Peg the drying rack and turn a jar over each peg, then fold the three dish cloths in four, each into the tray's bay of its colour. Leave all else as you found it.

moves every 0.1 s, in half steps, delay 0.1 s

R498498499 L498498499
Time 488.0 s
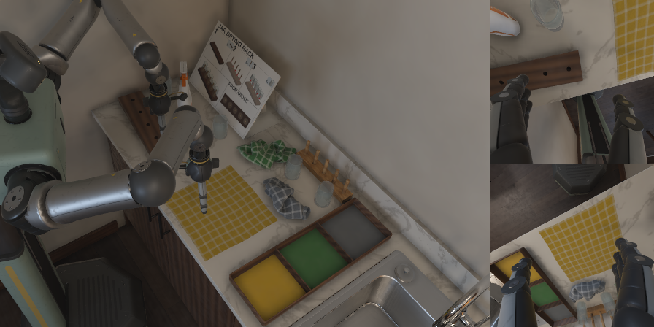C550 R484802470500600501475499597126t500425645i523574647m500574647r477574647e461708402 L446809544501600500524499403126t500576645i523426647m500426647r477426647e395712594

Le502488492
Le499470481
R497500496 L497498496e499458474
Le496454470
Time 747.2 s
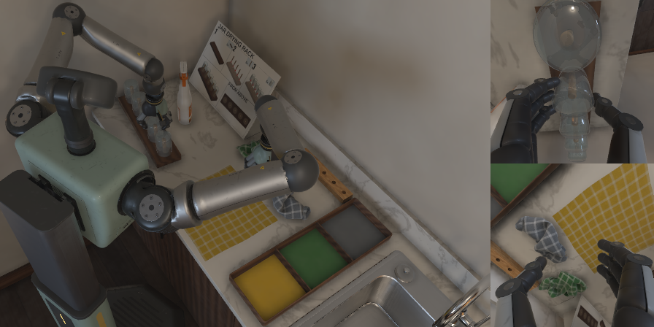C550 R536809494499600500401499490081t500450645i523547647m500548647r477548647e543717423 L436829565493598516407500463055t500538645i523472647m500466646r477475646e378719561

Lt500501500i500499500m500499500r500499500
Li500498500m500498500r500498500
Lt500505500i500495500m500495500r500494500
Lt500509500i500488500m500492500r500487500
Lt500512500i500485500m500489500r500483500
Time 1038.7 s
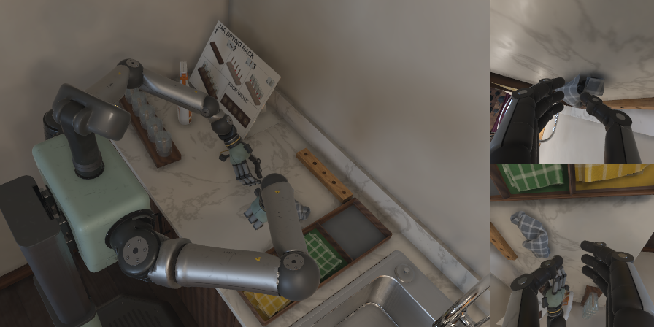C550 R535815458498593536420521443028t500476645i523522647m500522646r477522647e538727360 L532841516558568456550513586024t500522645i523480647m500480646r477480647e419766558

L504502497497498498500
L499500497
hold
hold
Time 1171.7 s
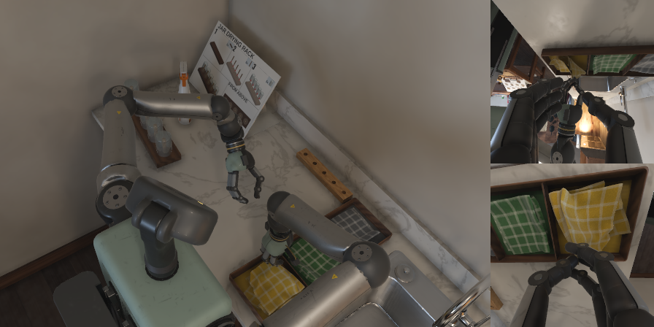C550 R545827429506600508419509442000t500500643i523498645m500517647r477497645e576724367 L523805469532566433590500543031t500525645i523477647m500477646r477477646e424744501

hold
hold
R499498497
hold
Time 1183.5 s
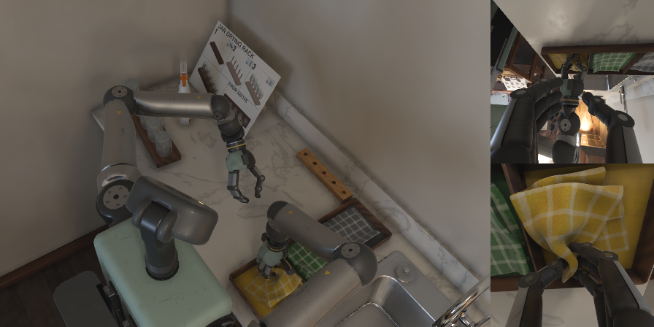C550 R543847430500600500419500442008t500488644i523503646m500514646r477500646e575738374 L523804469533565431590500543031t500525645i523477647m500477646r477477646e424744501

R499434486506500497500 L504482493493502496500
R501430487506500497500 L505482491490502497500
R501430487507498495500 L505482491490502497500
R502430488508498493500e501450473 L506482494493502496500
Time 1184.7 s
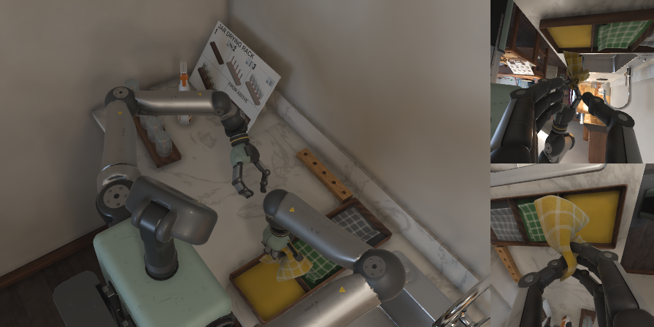C550 R545801424511597520421521442008t500488644i523503646m500514646r477500646e577710354 L527793466534549420592500539031t500525645i523477647m500477646r477477646e425745501

R509432492508500493500e476442461 L504484493493502496500
R513430493509498492500e476444457 L504482493493502496500
R514430496509498492500e483462461 L504480493491502495500
R515432497510500494500e488474464 L504482493490502497500
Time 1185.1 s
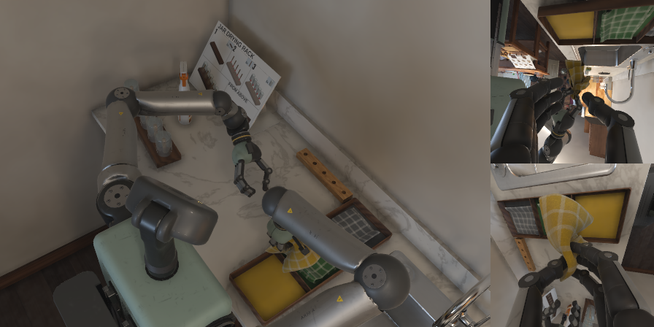C550 R548784423517595528423530444008t500488644i523503646m500514646r477500646e572697342 L528789465534542416593500538031t500525645i523477647m500477646r477477646e425746501

R519432499510500494500e490476465 L506484494490502497500
R520432497508498493500e489478466 L507484492493502496500
R517434498509498492500e488480468 L505482491493502496500
R514438499509500492500e489482471 L504482493492500498500
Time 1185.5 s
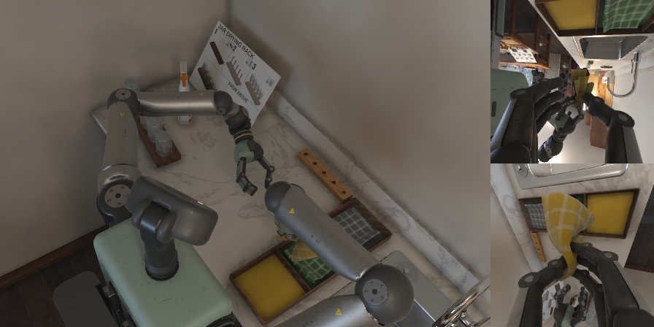C550 R552771423521592534425537445008t500488644i523503646m500514646r477500646e570693336 L529785464534536413593500536031t500525645i523477647m500477646r477477646e426747501

R513448498507500495500e485480473 L501486494492500498500
R511460497505500496500e481478476 L501490494495502497500
R508472498505500496500e483480481 L503492495497500498500
R505484496e490488490 L502494497498500499500
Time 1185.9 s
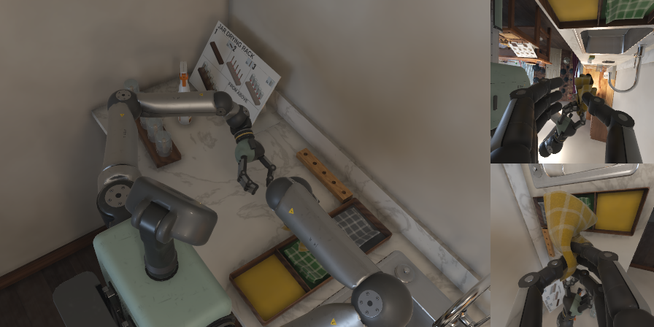C550 R555760424525589539427543447008t500488644i523503646m500514646r477500646e566687328 L530783464534531411593500536031t500525645i523477647m500477646r477477646e426748501

R502492497
hold
hold
hold
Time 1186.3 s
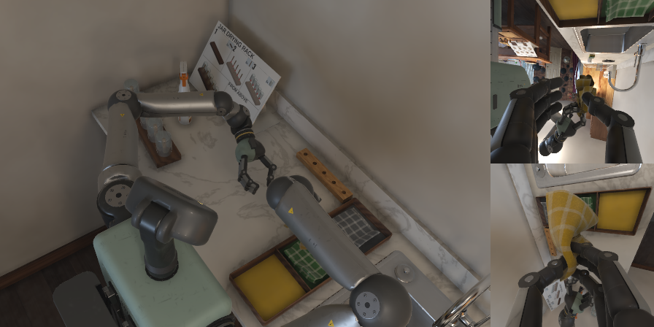C550 R555759424525589539427544448008t500488644i523503646m500514646r477500646e565686328 L530783464534531411593500536031t500525645i523477647m500477646r477477646e426748501

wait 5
B500502500
B500509500
B499519500
B498528500
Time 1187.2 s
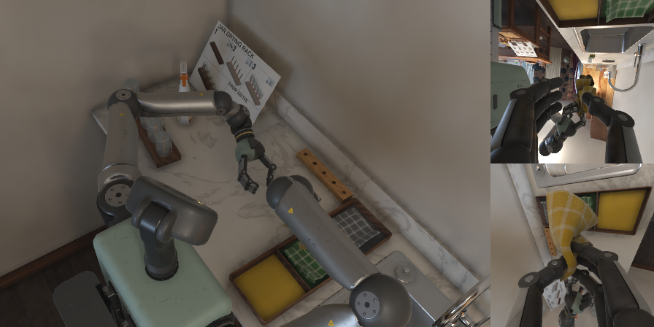C550 R554759425525589539427544448008t500488644i523503646m500514646r477500646e563686331 L529782465534531411593500536031t500525645i523477647m500477646r477477646e424748504

R490498506 B498537500
B498545500
B498551500
B498556500
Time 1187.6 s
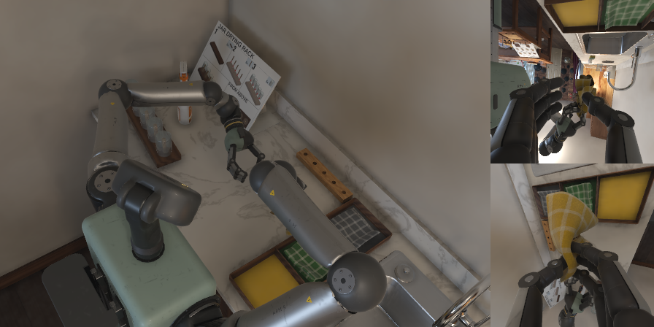C550 R545759436525589539427544448008t500488644i523503646m500514646r477500646e555686341 L520782476534531411593500536031t500525645i523477647m500477646r477477646e416748515

B497558500
B497561500
B497561499
B497559500
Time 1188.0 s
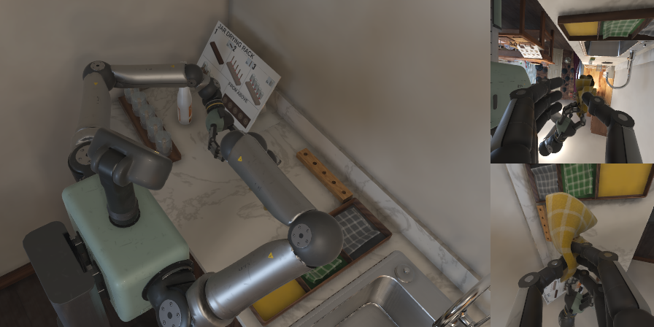C550 R529759457525589539427544448008t500488644i523503646m500514646r477500646e539686361 L504783497534531411593500536031t500525645i523477647m500477646r477477646e400748535

B497556500
B498551500
B499544500
B499538500
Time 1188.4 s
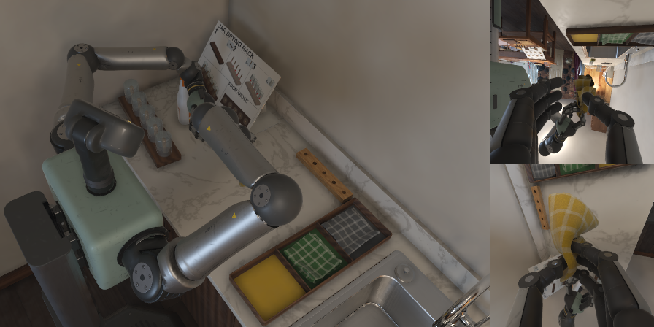C550 R513759477525589539427544448008t500488644i523503646m500514646r477500646e523686380 L488783517534531411593500535031t500525645i523477647m500477646r477477646e385748554

B498529500
B499519500
B500510500
hold
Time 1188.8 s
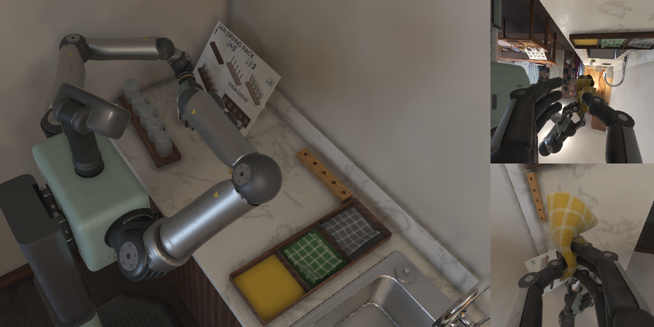C550 R505759487525589539427544448008t500488644i523503646m500514646r477500646e515686390 L480783527534531411594500535031t500525645i523477647m500477646r477477646e376748564

hold
hold
hold
hold
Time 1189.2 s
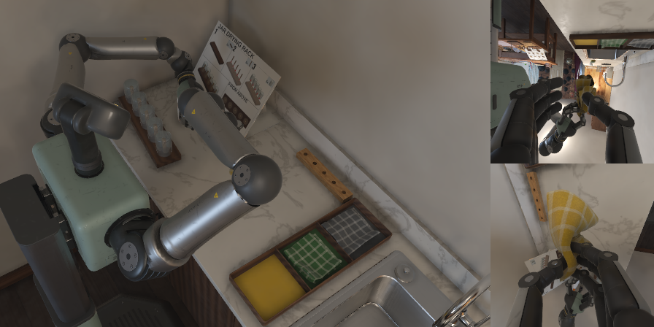C550 R505759486525589539427544448008t500488644i523503646m500514646r477500646e515686391 L480782527534531411594500535031t500525645i523477647m500477646r477477646e376748565

hold
hold
hold
hold
